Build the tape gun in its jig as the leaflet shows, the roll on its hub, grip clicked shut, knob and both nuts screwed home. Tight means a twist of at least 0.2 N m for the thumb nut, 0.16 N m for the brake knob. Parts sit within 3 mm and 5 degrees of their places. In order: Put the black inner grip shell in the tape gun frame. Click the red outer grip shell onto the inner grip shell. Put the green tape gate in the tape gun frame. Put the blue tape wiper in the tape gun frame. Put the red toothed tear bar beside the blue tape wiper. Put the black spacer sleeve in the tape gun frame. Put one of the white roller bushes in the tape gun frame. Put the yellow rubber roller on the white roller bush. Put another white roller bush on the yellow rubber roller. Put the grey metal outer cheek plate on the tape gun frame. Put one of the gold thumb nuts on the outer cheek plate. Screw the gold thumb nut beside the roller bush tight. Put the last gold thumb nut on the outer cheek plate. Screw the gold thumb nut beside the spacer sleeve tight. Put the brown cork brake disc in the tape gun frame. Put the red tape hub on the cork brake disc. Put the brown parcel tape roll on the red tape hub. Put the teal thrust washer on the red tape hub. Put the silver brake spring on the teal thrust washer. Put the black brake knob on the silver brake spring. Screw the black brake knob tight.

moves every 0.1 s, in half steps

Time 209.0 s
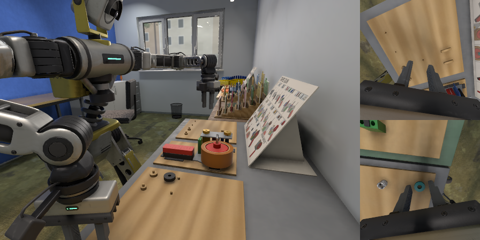C517 R459582310500600500400500494037e394498299 L532554469500600501565500424033e495499530

hold
R500504500500500500463
hold
R500504500
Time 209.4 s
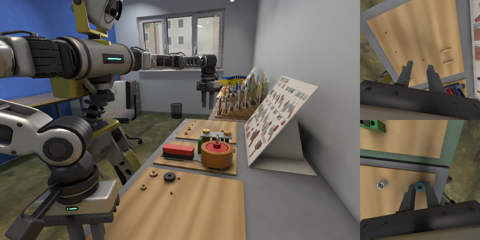C517 R459582310500600500400500494022e394498299 L532554469500600501565500424033e495499530

hold
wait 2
R500490500
R503474503
R513456515500498500500
